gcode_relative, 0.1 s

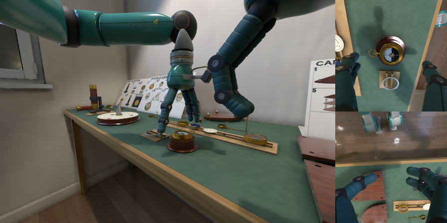R 317 20 133, 0 0 -100, 15 99 0, 57, tips 0 -38 136, 12 37 137, -12 37 137. L 468 206 71, 0 0 -100, -99 14 0, 126, tips 0 74 146, 12 -72 147, -12 -73 147. Base. Camera 169 51 155, 82 54 -17, 55 -83 0

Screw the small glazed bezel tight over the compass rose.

T1 G91 G1 X0.0 Y0.0 Z0.0 A0.0 B0.0 C0.0 S56.9
T2 G91 G1 X1.5 Y0.4 Z0.5 A0.0 B0.1 C1.6 S126.1
T2 M100 (thumb) 0.0 -2.2 0.0
T2 M100 (index) 0.0 1.2 -0.1
T2 M100 (middle) 0.0 2.5 0.2
